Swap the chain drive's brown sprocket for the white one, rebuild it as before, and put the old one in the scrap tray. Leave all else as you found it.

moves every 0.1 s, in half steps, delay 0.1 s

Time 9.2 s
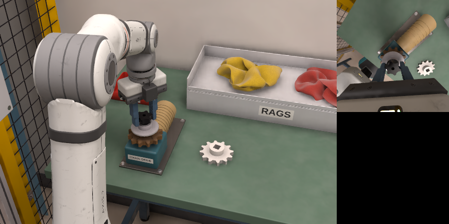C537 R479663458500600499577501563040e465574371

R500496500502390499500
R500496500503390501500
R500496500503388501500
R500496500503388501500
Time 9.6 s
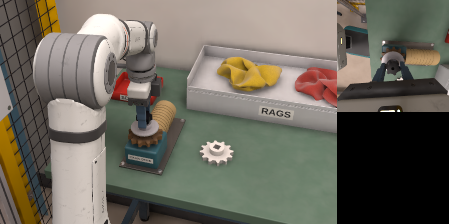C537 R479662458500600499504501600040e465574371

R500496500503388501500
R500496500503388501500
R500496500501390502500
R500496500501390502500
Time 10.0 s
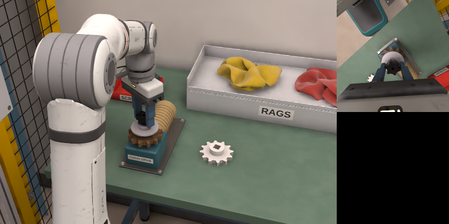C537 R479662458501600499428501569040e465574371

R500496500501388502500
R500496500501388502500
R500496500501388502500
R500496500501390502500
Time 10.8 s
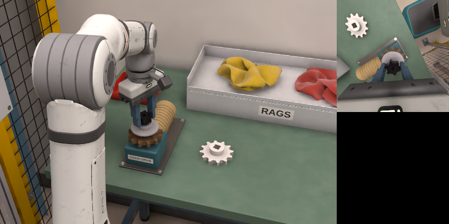C537 R480662458501600500439501421040e465574371

R500494500500388500500
R500494500500390500500
R500494500500390500500
R500494500500388500500
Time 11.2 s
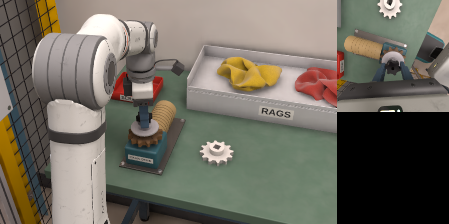C537 R480662458500600500518500402040e465574371

R500494500500388500500
R500494500500388500500
R500494500500396500500
R500494500500436500500
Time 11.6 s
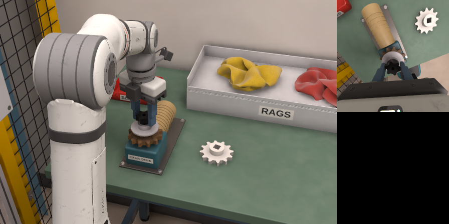C537 R479662458500600500585500448040e465574371

R500496500500478500500
hold
hold
R500500500
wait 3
R500500500500500500510
R500500500500500500509
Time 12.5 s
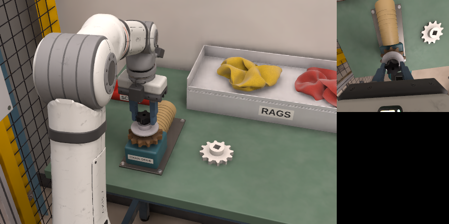C537 R479662458500600500594500465040e465574371

hold
hold
R500500500500518500500
R500500500500564500500
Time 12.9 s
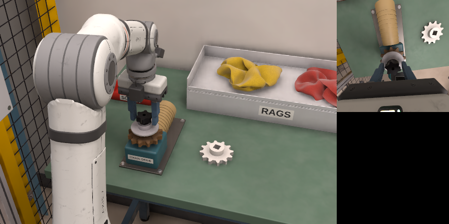C537 R479662458500600500593500463049e465574371

R499498498500602500500
R501498497500616500500
R500500500500618500500
R500500500500618500500
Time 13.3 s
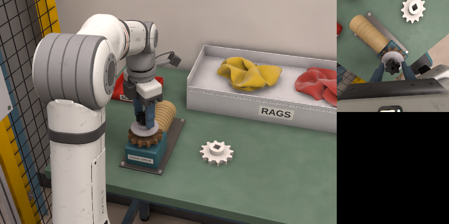C537 R480662458500600500543500410049e465574371

R500500500500618500500
R499500498498620501500
R500500500498620501500
R500500500500618500500
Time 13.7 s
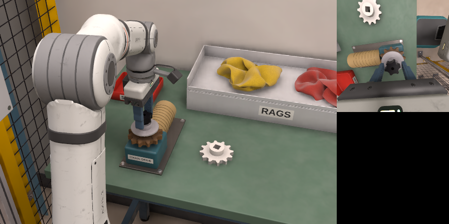C537 R479662458500600500456500410049e465574371

R500500500500618500500
R500498500498618501500
R500500500498618501500
R500500500500618500500
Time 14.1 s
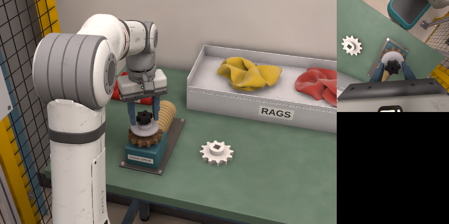C537 R480662458500600500401500489049e465574371

R500498500500618500500
R500498500500618500500
R500500500500620500500
R499500498500620500500
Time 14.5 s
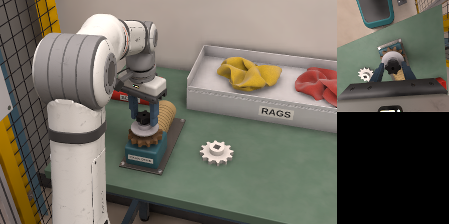C537 R479662458500600500430500571049e465574371

R500500500500618500500
R500500500501618502500
R500500500501618502500
R500500500498618501500
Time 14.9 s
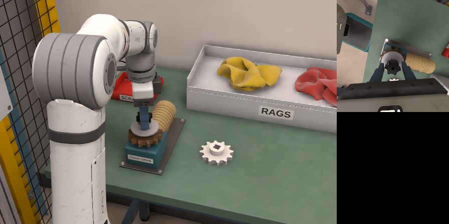C537 R479662458500600500501500600049e465574371

R500500500498600501481
R500500500500554500500
hold
hold
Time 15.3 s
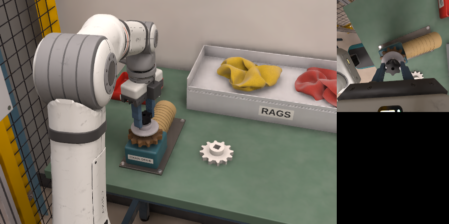C537 R479662458500600500555500583041e465574371

R500498500502482499500
R500496500502436499500
R500494500502396499500
R500494500502382499500
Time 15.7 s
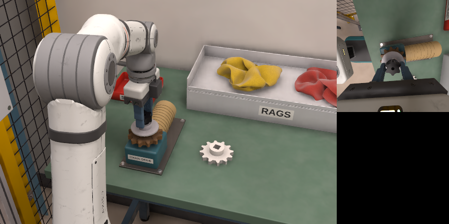C537 R479662458500600499526501597041e465574371

R500494500502382499500
R500494500502382499500
R500494500503382501500
R500494500503382501500
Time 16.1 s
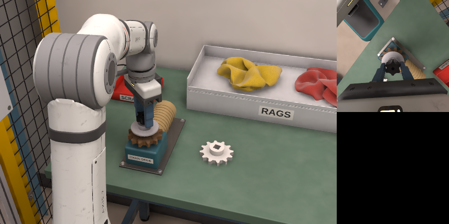C537 R479662458500600499432501573041e465574371

R500494500503380501500
R500494500503380501500
R500494500501382502500
R500494500501382502500
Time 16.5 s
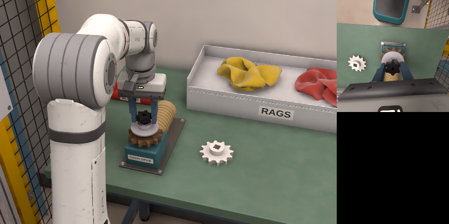C537 R479662458501600499400501503041e465574371

R500494500501382502500
R500494500501382502500
R500494500501382502500
R500494500501380502500
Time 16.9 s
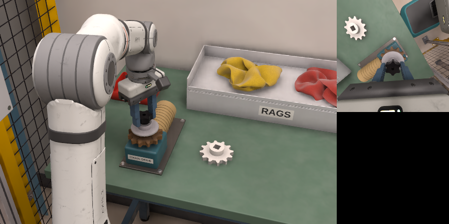C537 R479662458501600500435500424041e465574371

R500494500500380500500
R500494500500382500500
R500494500500382500500
R500494500500382500500
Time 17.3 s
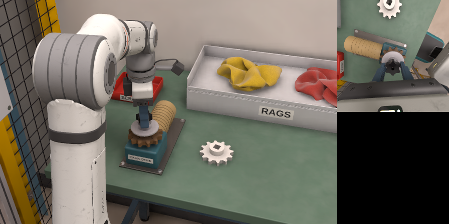C537 R479662458500600500519500402041e465574371

R500494500500382500500
R500494500500380500500
R500494500500398500500
R500494500500446500500
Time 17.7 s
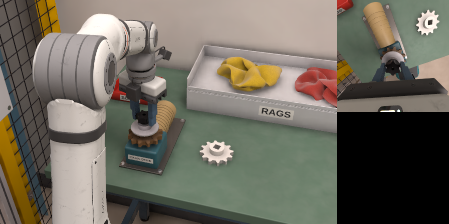C537 R479662458500600500588500452041e465574371

hold
R500494500500498500500
hold
hold
R500500500
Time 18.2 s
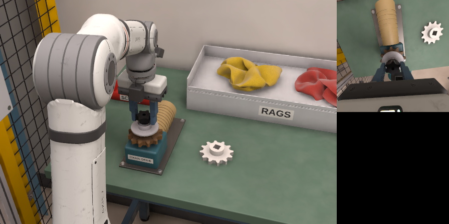C537 R479662458500600500594500465041e465574371

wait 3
R500500500500500500510
R500500500500500500508
hold
hold
R499500498500512500500
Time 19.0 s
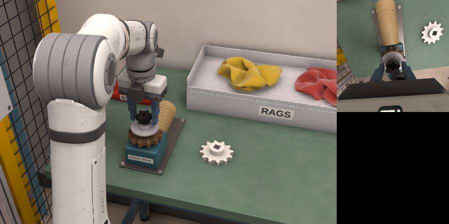C537 R479662458500600500594500465049e465574371

R499498498500554500500
R500498500500598500500
R500498500500616500500
R500500500500618500500
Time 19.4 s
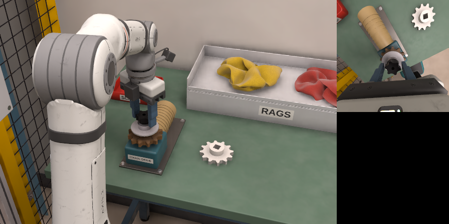C537 R479662458500600500565500424049e465574371

R500500500500618500500
R500500500500618500500
R500500500500618500500
R500498500498618501500
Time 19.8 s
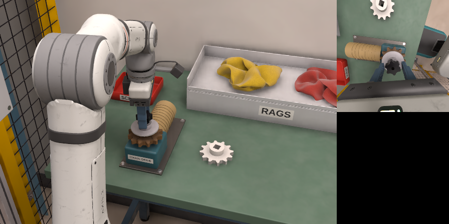C537 R479662458500600500482500402049e465574371

R500498500498618501500
R500500500500620500500
R499500498500620500500
R500500500500618500500
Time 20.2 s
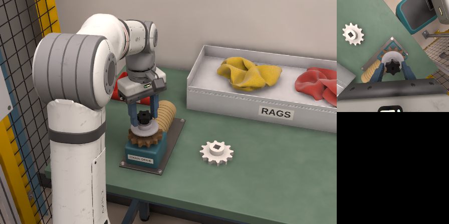C537 R479662458500600500412500453049e465574371

R502500499500618500500
R500500500500618500500
R500498500500618500500
R500500500499618503500
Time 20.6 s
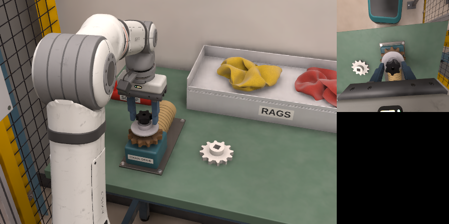C537 R479662458501600500413501550049e465574371

R500500500501618502500
R500500500500618500500
R499498498500618500500
R500500500498620501500
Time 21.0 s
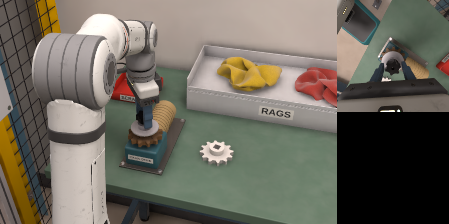C537 R479662458500600500474500596049e465574371

R500500500498620501500
R500500500500606500481
R500498500502564499500
hold
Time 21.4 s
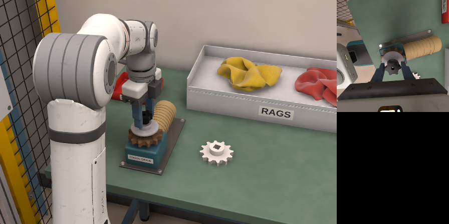C537 R479662458500600500552500585042e465574371

R500500500500502500500
R500498500500488500500
R500496500500444500500
R500494500500402500500
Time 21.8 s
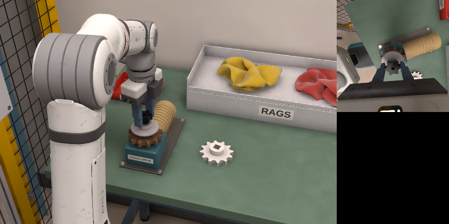C537 R479662458500600500548500588041e465574371

R500494500500386500500
R500494500500382500500
R500494500500380500500
R500494500500382500500
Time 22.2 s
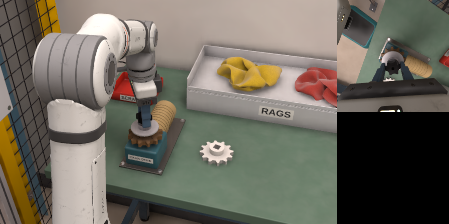C537 R479662458500600500464500593041e465574371

R500494500500382500500
R500494500502380499500
R500494500503380501500
R500494500500382500500
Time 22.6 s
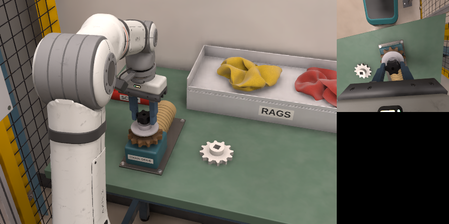C537 R479662458500600500405500530041e465574371

R500494500500382500500
R500494500501382502500
R500494500500382500500
R500494500500382500500
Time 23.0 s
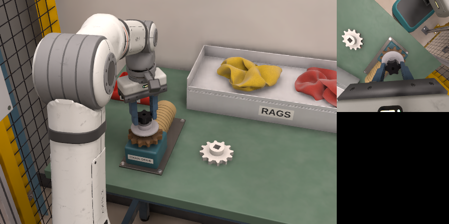C537 R479662458500600500417500444041e465574371

R500494500501380502500
R500494500501380502500
R500494500500382500500
R500494500502382499500
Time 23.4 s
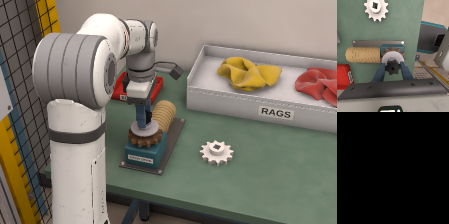C537 R479662458500600499503499400041e465574371

R500494500501382502500
R500494500500382500500
R500494500502380499500
R500494500503392501500
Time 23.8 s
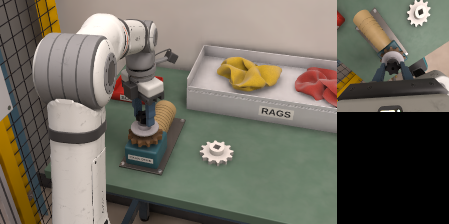C537 R479662458500600499573499431041e465574371

R500494500503436501500
hold
hold
R500500500500500500500
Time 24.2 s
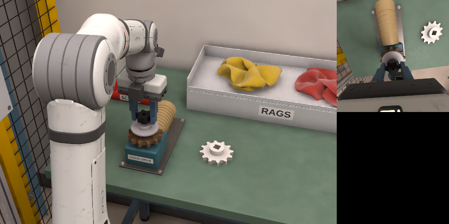C537 R479662458500600500594500465041e465574371

hold
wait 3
R500500500500500500510
R500500500500500500508
hold
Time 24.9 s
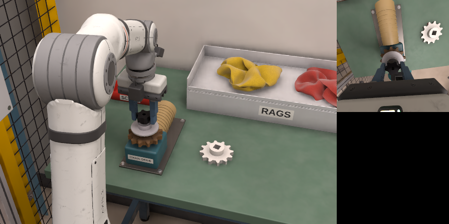C537 R479662458500600500594499465043e465574371

hold
R499498498500522500500
R499498498501568502500
R500500500500604500500
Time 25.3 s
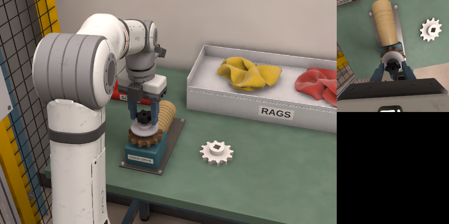C537 R479662458500600500583500444049e465574371

R500500500500618500500
R500500500500618500500
R502498499500618500500
R500500500498618501500
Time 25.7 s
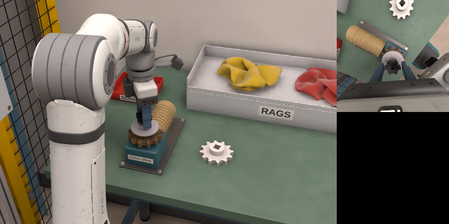C537 R480662458500600500509500400049e465574371

R500500500498618501500
R500500500500620500500
R500500500500620500500
R500500500500618500500
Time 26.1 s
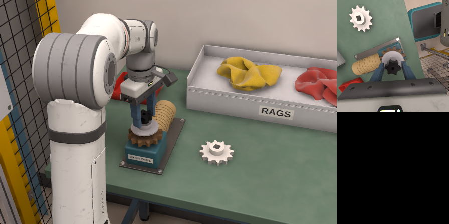C537 R479662458500600500427500432049e465574371

R500500500500618500500
R500498500498618501500
R500498500498618501500
R500500500500618500500
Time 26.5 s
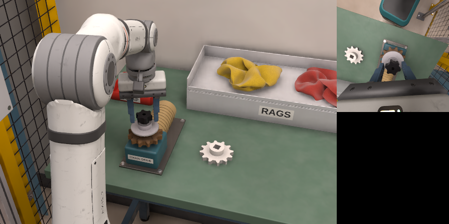C537 R480662458500600500401500514049e465574371

R499500498500618500500
R499500498500618500500
R500500500500620500500
R500500500500620500500
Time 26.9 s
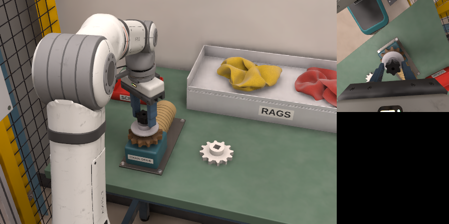C537 R479662458500600500449500586049e465574371

R500498500501618502500
R500500500501618502500
R500500500500618500500
R500500500498596501481
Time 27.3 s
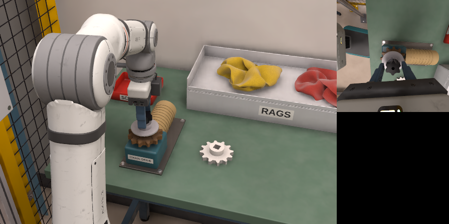C537 R479662458500600500525500597049e465573371

R500500500500550500500
hold
hold
hold
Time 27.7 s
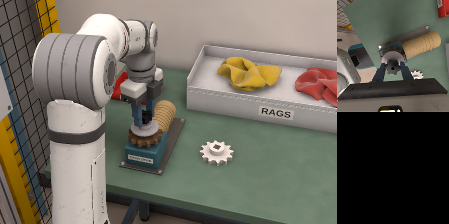C537 R480662458500600500556500583040e465574371

hold
R500498500500476500500
R500496500500430500500
R500494500500396500500
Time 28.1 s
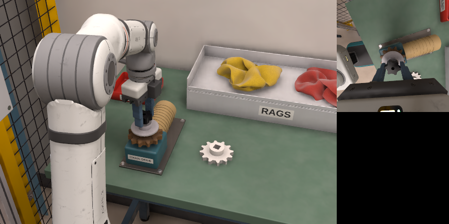C537 R480662458500600500543500590040e465574371

R500494500500384500500
R499494498500380500500
R499494498500380500500
R499494498500382500500
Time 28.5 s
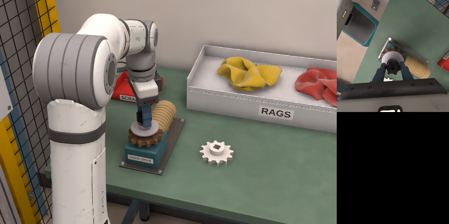C537 R480662458500600500458500591040e465574371

R499494498500382500500
R499494498502382499500
R499494498502380499500
R499494498500380500500
